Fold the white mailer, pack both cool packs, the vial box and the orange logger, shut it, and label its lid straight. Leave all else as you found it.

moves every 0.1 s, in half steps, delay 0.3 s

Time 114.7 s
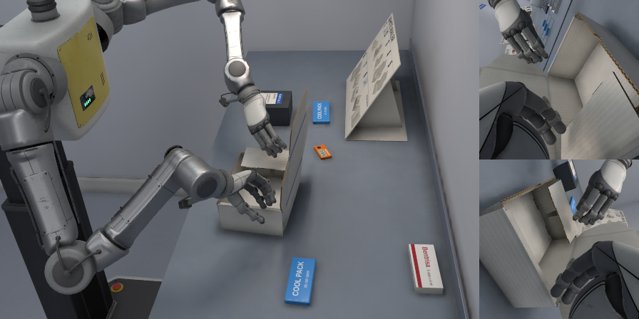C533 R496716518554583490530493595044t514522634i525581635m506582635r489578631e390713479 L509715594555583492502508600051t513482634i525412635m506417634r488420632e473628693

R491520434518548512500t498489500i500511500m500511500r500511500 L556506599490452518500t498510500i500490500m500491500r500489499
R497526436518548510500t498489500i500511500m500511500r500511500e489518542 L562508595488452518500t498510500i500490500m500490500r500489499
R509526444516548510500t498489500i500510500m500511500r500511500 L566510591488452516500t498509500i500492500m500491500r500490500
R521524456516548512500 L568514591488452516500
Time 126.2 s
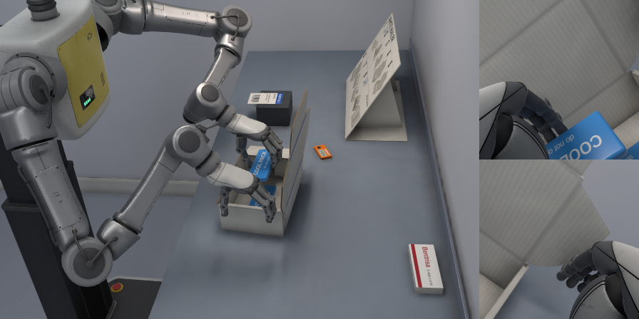C533 R489714514509600498596491473099t509493633i525608635m507608636r489609632e398710478 L498718568520598494406521528053t512487634i525418636m506418635r489418631e482656663

R569504443500500500500 L498522504t501477497
R529500477 Lt501477497
L496498504t501477497r500503499
Lt502477497
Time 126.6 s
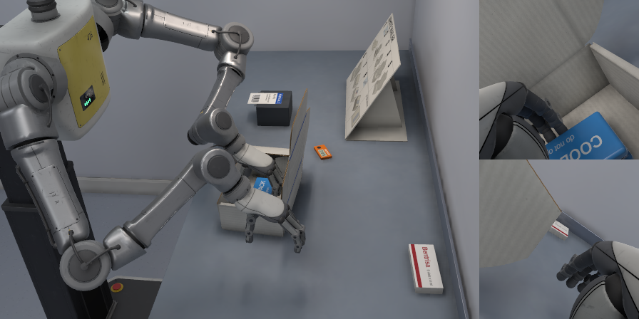C533 R506717493504600499596496472099t509493633i525608635m507608636r489609632e404703470 L497735560503600500404503527053t512487634i525418636m506418635r490417632e482663653

Lt502477497
Lt502477497
Lt502478497
R502498506 L502498504t502478497
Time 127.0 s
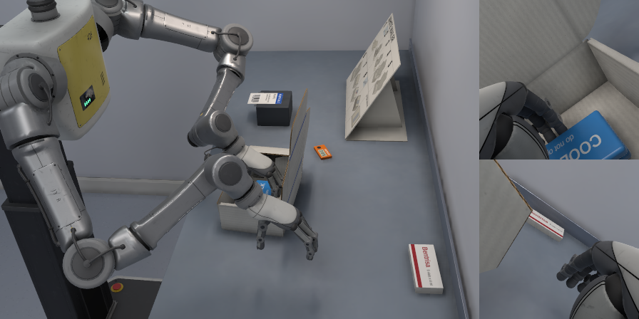C533 R509718490505600499596495472099t509493633i525608635m507608636r489609632e405701469 L496736560503600499404503527053t512487634i525418636m506418635r490417631e481664654

L502498506500500500500t502477497
Lt502477497
Lt502477497
R498498502 Lt502477497
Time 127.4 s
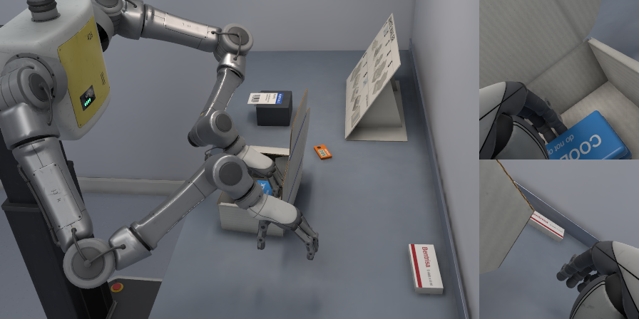C533 R510718490505600499596495472099t509493633i525608635m507608636r489609632e406701469 L497736560503600499404503527053t512487634i525418636m506418635r490417631e481664654

Lt502479497i498511498r499502500
R526502483 L498500502t501490499i499505499m500503499r500501500
R569508453500502502500 Lt500501500i501500500m500499500r501500500
R599512432500502504500 L498492500i501500500r501499500
R610512428 L500480500i500499500r500499500
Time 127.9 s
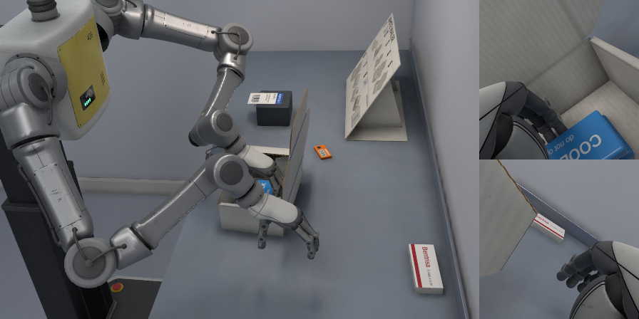C533 R510718491505600499596495472099t509493633i525608635m507608636r489609632e406701469 L497736561503600499404503527053t512487634i525418636m506418635r489417631e481664654

R581506448500500500500 L496460502498500494500t500499500m500499500r500498500
R535498477 L490440504496500486500t500501500i500498500m500498500r500498500e508478506
R502494496 L486428506494500480500t499504500i500493500m500493500r500493500e508476506
L488424506494500478500t499506500i500490500m500491500r499491500e508476506
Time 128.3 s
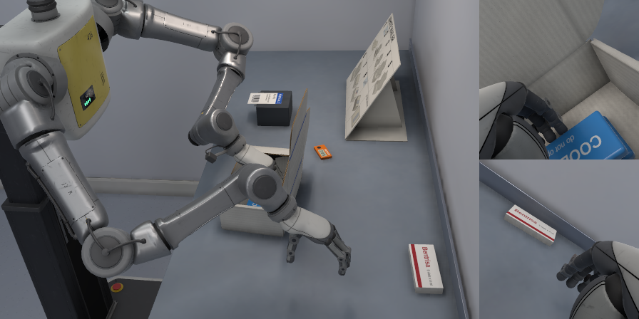C533 R528721478502600499596498472099t509493633i525608635m507608636r489609632e419694469 L497735561503600499404503527057t512489634i525417636m506417635r490416631e481663654

L491438532496512484500t499503500e503466544
L492458574500530496500t500500499e492442604
L494472608502542502500t500499500e473426647
L489476622504548504500t500499500e453418659
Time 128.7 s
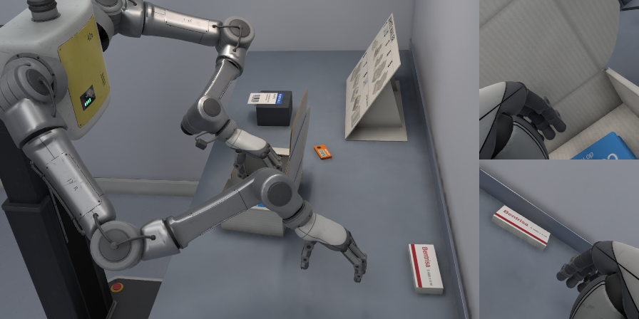C533 R532721475502600499596497472099t509493633i525608635m507608636r489609632e422692470 L495719562517598495406518528069t511493634i525408636m506409635r489408631e483657659

L487480620504548504500e437418651
L487484618504548506500e423418638
L488488616504548506500e415414622
Re506498504 L489486618502548506500e412410604
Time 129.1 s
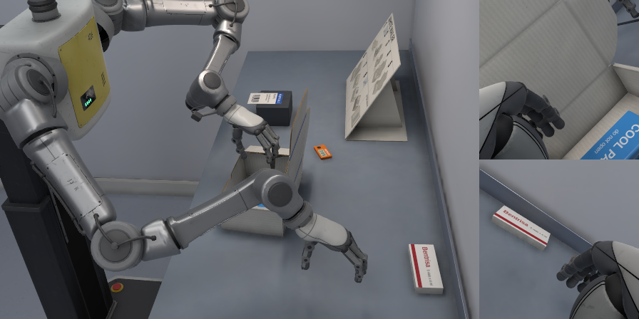C533 R533721475502600499596497472099t509493633i525608635m507608636r489609632e422692470 L494714580516598492416517551070t512492634i525406636m506407635r489406631e478645682

L489486618504548506500
L489484618504548506500
L490482616504548506500
L492482616504548506500
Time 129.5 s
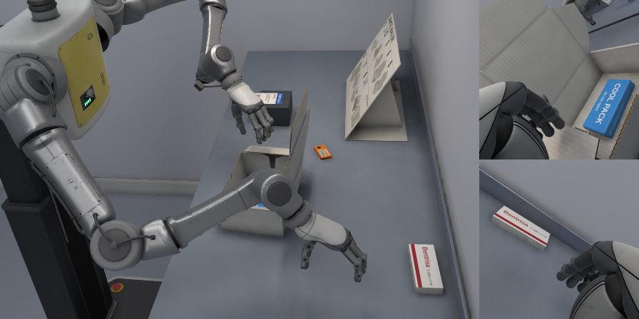C533 R533721475502600499596497472099t509493633i525608635m507608636r489609632e422692470 L492711607509599491442513580070t512492634i525406636m506407635r489406631e456623712

L494484586502534504500
L499490542
L500498510502504502500
hold
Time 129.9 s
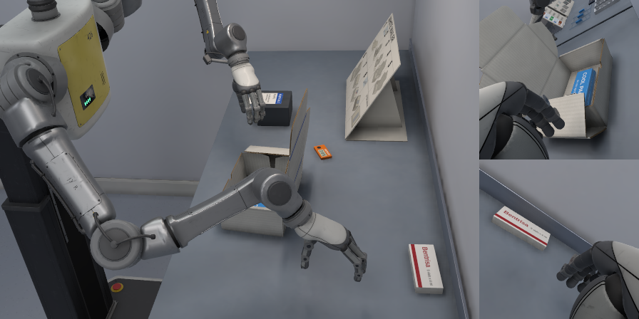C533 R533721476503600499596497472099t509493633i525608635m507608636r489609632e422692470 L489708628504600491469510595070t512492634i525406636m506407635r489406631e447607717

hold
L496500500
hold
R496498496
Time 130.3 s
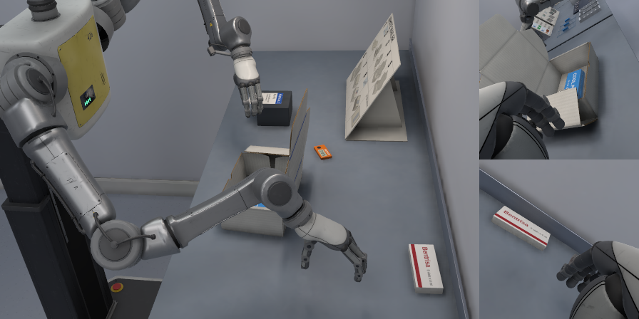C533 R533721475502600499596497472099t509493633i525608635m507608636r489609632e422692470 L490707633503600491475509596070t512492634i525406636m506407635r489406631e446601716

R494498496 L498498500
hold
hold
R455492527t500503501i500499500 L512500498496506500500m500501500r500501500
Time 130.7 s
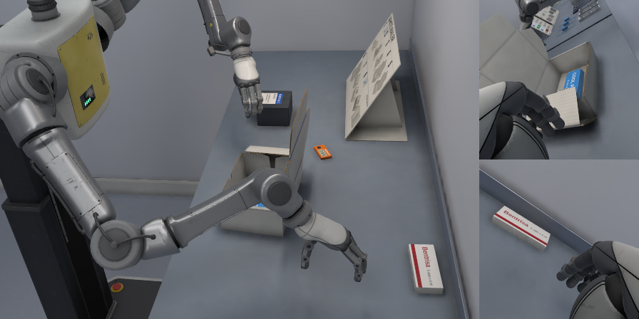C533 R533721475503600499596497472099t509493633i525608635m507608636r489609632e422692470 L489707634503600491475509596070t512492634i525406636m506407635r489406631e446601716

R413486558t501506501i500496500m500497500r500497500 L526502497494510500500t501496500i500504500m500504500r500504500
R392484574i500493500m500493500r500493500e438538497 L530502497492512500500t501493500i500507500m500508500r500507500e528516485
R396484576t501504500i500495500m500490500r500490500 L530502497492512500500t502490500i500510500m500510500r500510500e526522487
R398486576502500504500t501503500i500496500m500496500r500496500 L532502495492514500500t502490500i500510500m500510500r500510500e526524487
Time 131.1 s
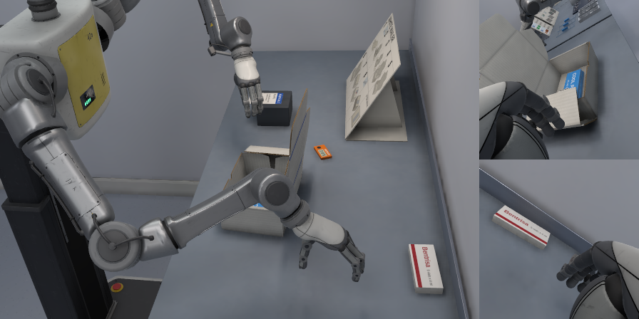C533 R530720477503600499596497472098t509494633i525608635m507608636r489609632e419693469 L491707633503599490477510597070t512492634i525406636m506407635r489406631e447601715

R400488580t501503500i500496500m500496500r500497500 L534504495492514500500t501496500i500505500m500505500r500505500e526526487
R404488586t501503500r500498500 L534504495492512500500t500497500i500505500m500503500r500504500e524530489
R412488594t500502500i500499500m500499500 L532502495490512500500t500497500
R428492604t500508500i500496500m500497499 L530504497492512500500t500499500i500502500
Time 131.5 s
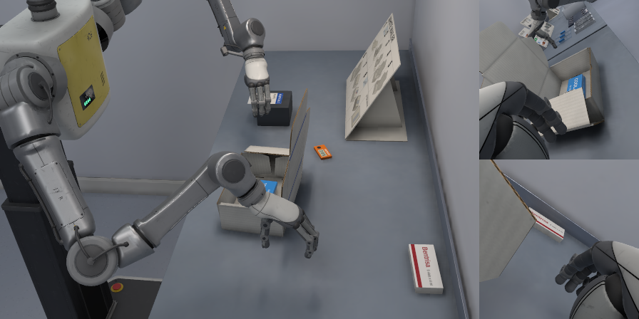C533 R508717493503600499596496471084t510501634i525601636m507599636r489600632e406702470 L497708632501599484486516598049t513482634i525417636m506418636r489417631e452605713

R450498615t500501500i500499500m500500499 L528506497492512500500t500493499i499504499m500503499
R475502621500500500500t500503500i500498500m500499500 L528506495492512500500t500499500i500500499m500501500
R497506626498498496500t500497500i500502500m500501501e544518577 L528506493492512500500i500499500
R511506626496498488500e544510575 L524510493492512500500m500499500
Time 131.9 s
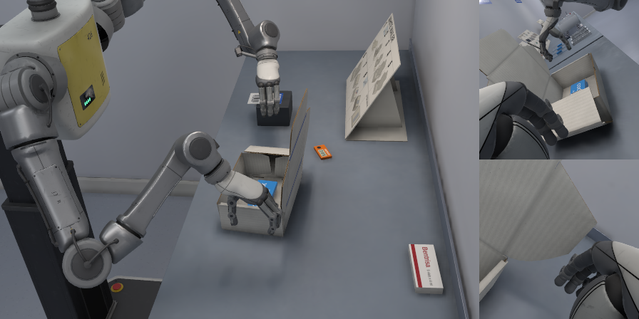C533 R490715512503600499596497471076t511505634i525597636m507597635r489598632e400709477 L505709631499598478495522597042t514479634i525422636m506421635r489421631e457610710

R521506622496498484500m500501500e542508575 L520512492492512500500
R525516619496498484500e536506575 L514512490492514498500
R526534609e528504571 L510516488492514498500
R524568579504498508500e515504556 L508518486492512500500
